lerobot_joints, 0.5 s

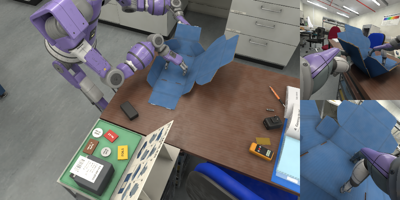R joints 57 -2 -68 92 -7 -85 60, 435 147 756, 2 1 -100, 99 16 2, 89, tips 15 -5 124, 21 99 126, 4 99 125, -12 100 121. L joints 13 36 29 77 108 -77 -42, 370 376 780, 7 -76 -64, -96 13 -25, 0, tips 33 -78 95, 29 -110 121, 5 -40 64, -10 -37 59. Torso joints 409. Base. Camera 768 -765 1771, -29 52 -80, 90 44 -4
{"right_j1.pos": 57.1, "right_j2.pos": -2.1, "right_j3.pos": -68.0, "right_j4.pos": 91.7, "right_j5.pos": -6.6, "right_j6.pos": -85.0, "right_j7.pos": 60.4, "right_grip.pos": 93, "right_thumb_x.pos": 15.0, "right_thumb_y.pos": -5.1, "right_thumb_z.pos": 124.3, "right_index_x.pos": 20.9, "right_index_y.pos": 98.8, "right_index_z.pos": 125.6, "right_middle_x.pos": 4.0, "right_middle_y.pos": 98.6, "right_middle_z.pos": 125.4, "right_ring_x.pos": -12.5, "right_ring_y.pos": 99.6, "right_ring_z.pos": 121.2, "left_j1.pos": 12.7, "left_j2.pos": 35.5, "left_j3.pos": 29.3, "left_j4.pos": 77.5, "left_j5.pos": 108.3, "left_j6.pos": -76.8, "left_j7.pos": -42.1, "left_grip.pos": 0, "left_thumb_x.pos": 32.8, "left_thumb_y.pos": -77.9, "left_thumb_z.pos": 94.6, "left_index_x.pos": 29.1, "left_index_y.pos": -109.8, "left_index_z.pos": 121.2, "left_middle_x.pos": 5.3, "left_middle_y.pos": -40.2, "left_middle_z.pos": 64.2, "left_ring_x.pos": -9.8, "left_ring_y.pos": -37.5, "left_ring_z.pos": 58.6, "t1.pos": 409.0, "forward.pos": 0.0, "left.pos": 0.0, "turn_left.pos": 0.0}

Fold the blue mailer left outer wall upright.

{"right_j1.pos": 56.5, "right_j2.pos": -1.7, "right_j3.pos": -68.5, "right_j4.pos": 90.9, "right_j5.pos": -7.2, "right_j6.pos": -83.9, "right_j7.pos": 61.1, "right_grip.pos": 91, "right_thumb_x.pos": 17.0, "right_thumb_y.pos": -2.9, "right_thumb_z.pos": 124.6, "right_index_x.pos": 20.9, "right_index_y.pos": 98.7, "right_index_z.pos": 125.6, "right_middle_x.pos": 4.3, "right_middle_y.pos": 100.1, "right_middle_z.pos": 126.0, "right_ring_x.pos": -12.5, "right_ring_y.pos": 99.7, "right_ring_z.pos": 121.2, "left_j1.pos": 22.5, "left_j2.pos": 39.1, "left_j3.pos": 21.0, "left_j4.pos": 68.7, "left_j5.pos": 104.1, "left_j6.pos": -73.3, "left_j7.pos": -26.2, "left_grip.pos": 0, "left_thumb_x.pos": 32.9, "left_thumb_y.pos": -78.4, "left_thumb_z.pos": 95.0, "left_index_x.pos": 29.1, "left_index_y.pos": -109.5, "left_index_z.pos": 121.7, "left_middle_x.pos": 5.4, "left_middle_y.pos": -40.2, "left_middle_z.pos": 64.3, "left_ring_x.pos": -10.0, "left_ring_y.pos": -37.3, "left_ring_z.pos": 58.9, "t1.pos": 408.6, "forward.pos": 0.1, "left.pos": 0.2, "turn_left.pos": 0.0}
